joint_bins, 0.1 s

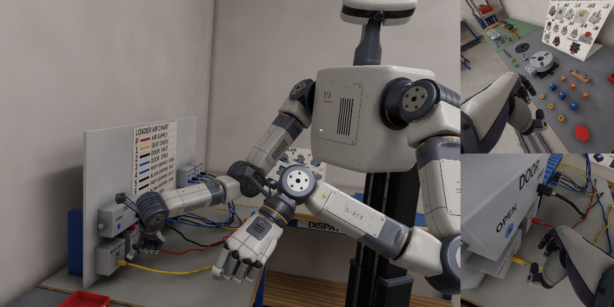R joints 36 -2 -17 49 -26 -96 149, 613 -258 74, 36 -14 -92, -59 -80 -11, 19, tips 17 23 107, 17 71 107, 6 44 74, -10 41 66, -22 39 60. L joints 14 32 -28 120 6 -84 79, 524 197 228, 20 -29 -93, -82 -57 0, 18, tips 17 -24 106, 17 -70 107, 6 -44 74, -10 -40 66, -22 -39 60. Torso joints 937. Base. Camera 804 788 574, -41 -90 -16, -91 41 7

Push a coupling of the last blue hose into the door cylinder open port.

115 132 118 154 123 115 116 51 128 128 128 128 128 128 128 128 128 128 128 128 128 128 128 128 128 128 128 128 128 128 49 128 128 128 128 128 128 128 128 128 128 128 128 128 128 128 128 128 128 128
